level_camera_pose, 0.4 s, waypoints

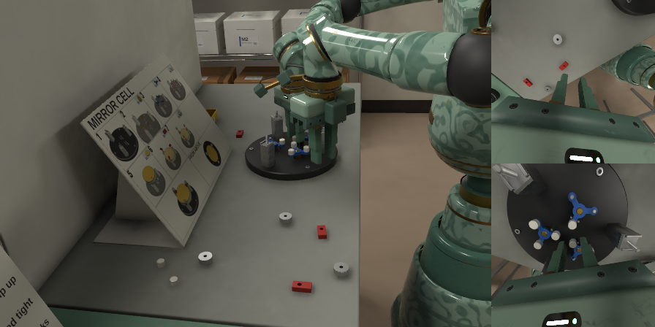R 82 532 1115, 0 100 0, -50 0 86, 27. L 109 432 815, 0 100 0, 85 0 53, 22. Base. Camera 587, -4 48 88, 100 8 0
R520633529500600500450500586027 L527608454500600500585500553022 B500500500

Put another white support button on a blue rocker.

R520631529500600500450500586028
